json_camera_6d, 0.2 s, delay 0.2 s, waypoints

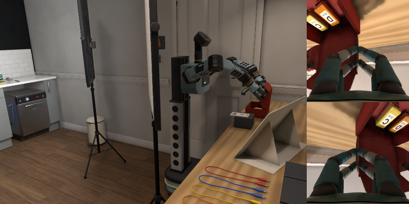R 774 -30 1651, 70 71 10, 14 -27 95, 0, tips 18 -8 130, 19 4 130, -19 7 129, -19 -6 129. L 895 -84 1838, 39 84 -38, 84 -16 52, 0, tips 18 5 130, 19 -7 130, -19 -7 131, -19 5 130. Base. Camera 1392, -4 -97 -25
{"right": {"position": [0.774, -0.030, 1.651], "rotation": [-0.701, 0.653, 0.287, 0.141, -0.268, 0.953], "gripper": 0.000, "thumb": [0.018, -0.008, 0.130], "index": [0.019, 0.004, 0.130], "middle": [-0.019, 0.007, 0.129], "ring": [-0.019, -0.006, 0.129]}, "left": {"position": [0.895, -0.084, 1.838], "rotation": [-0.379, 0.521, 0.765, 0.838, -0.156, 0.522], "gripper": 0.000, "thumb": [0.018, 0.005, 0.130], "index": [0.019, -0.007, 0.130], "middle": [-0.019, -0.007, 0.131], "ring": [-0.019, 0.005, 0.130]}, "base": [0.000, 0.000, 0.000]}

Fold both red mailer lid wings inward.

{"right": {"position": [0.776, -0.032, 1.661], "rotation": [-0.651, 0.606, 0.456, 0.386, -0.253, 0.887], "gripper": 0.000, "thumb": [0.018, 0.017, 0.115], "index": [0.019, -0.031, 0.101], "middle": [-0.019, -0.025, 0.106], "ring": [-0.019, 0.025, 0.105]}, "left": {"position": [0.889, -0.082, 1.832], "rotation": [-0.513, 0.559, 0.652, 0.678, -0.202, 0.707], "gripper": 0.000, "thumb": [0.018, -0.019, 0.115], "index": [0.019, 0.029, 0.102], "middle": [-0.019, 0.030, 0.101], "ring": [-0.019, -0.029, 0.102]}, "base": [0.000, 0.000, 0.000]}
